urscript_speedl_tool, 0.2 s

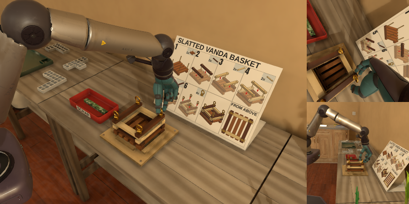R 20 553 678, -8 89 -46, 26 46 85, 37, tips 15 20 124, 24 72 125, 6 73 125, -10 40 66, -21 39 59. Base. Camera 672, 0 61 79, 100 1 0

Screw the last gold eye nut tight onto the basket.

speedl(in_tool([0.003, -0.001, 0.003, -0.11, -1.00, -1.94]), a=5)
rq_move(156)
set_thumb([0.000, 0.000, 0.000])
set_index([0.000, 0.000, 0.000])
set_middle([0.000, 0.000, 0.000])
set_ring([0.000, 0.000, 0.000])
set_little([0.000, 0.000, 0.000])
set_base([0.000, 0.000, 0.00])
